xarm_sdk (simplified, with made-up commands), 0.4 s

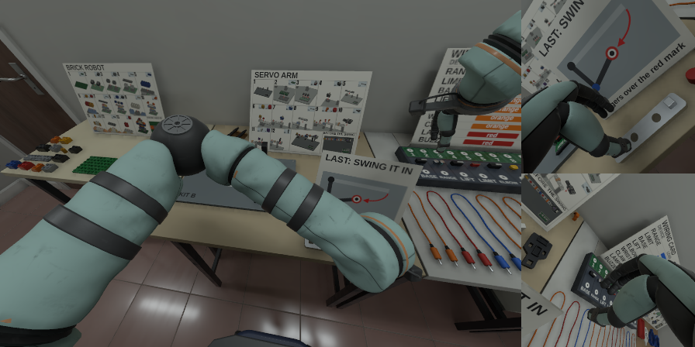R 569 -311 1031, -9 -29 -95, 95 -32 1, 32, tips 13 17 105, 18 61 105, 3 62 106. L 410 -111 867, 2 1 -100, -100 3 -2, 43, tips 13 -12 105, 18 -67 106, 4 -67 105. Base. Head 9 32. Camera 210 12 1266, 68 13 -72, 15 -99 -4
right.set_servo_cartesian([568.8, -310.7, 1030.9, 179.5, 17.3, 71.3])
right.set_gripper_position(333)
right.move_thumb(12.6, 17.1, 104.8)
right.move_index(18.0, 60.8, 105.4)
right.move_middle(3.0, 61.7, 105.8)
left.set_servo_cartesian([410.1, -111.2, 866.9, -178.7, 0.8, -91.9])
left.set_gripper_position(454)
left.move_thumb(13.0, -11.6, 104.7)
left.move_index(17.7, -67.0, 105.7)
left.move_middle(3.6, -67.5, 105.1)
base.move(0.0, 0.0, 0.0)
head.move(8.9, 32.1)

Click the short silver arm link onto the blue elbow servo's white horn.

right.set_servo_cartesian([568.8, -310.4, 1031.3, 179.4, 17.3, 71.3])
right.set_gripper_position(335)
right.move_thumb(12.8, 16.7, 104.8)
right.move_index(17.9, 61.2, 105.3)
left.set_servo_cartesian([405.2, -134.9, 840.8, -178.6, 0.2, -91.9])
left.move_thumb(13.1, -11.2, 104.7)
left.move_index(17.7, -66.3, 105.5)
left.move_middle(3.6, -66.9, 105.2)
head.move(8.8, 32.2)
